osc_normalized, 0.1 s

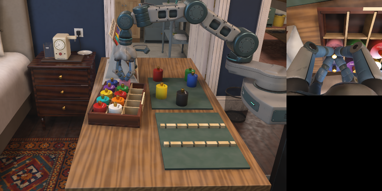R 702 -118 95, 2 -3 -100, 79 61 0, 9, tips 0 -14 154, 14 0 154, 0 13 154, -14 0 154. Base. Camera 684 1111 585, -5 -90 -43, -100 4 2

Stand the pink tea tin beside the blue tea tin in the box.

[-0.006, 0.002, -0.012, 0.000, 0.000, 0.000, 1.00, 0.000, 0.000, 0.000, 0.000, 0.000, 0.000, 0.000, 0.000, 0.000, 0.000, 0.000, 0.000, 0.000, 0.000, 0.000]
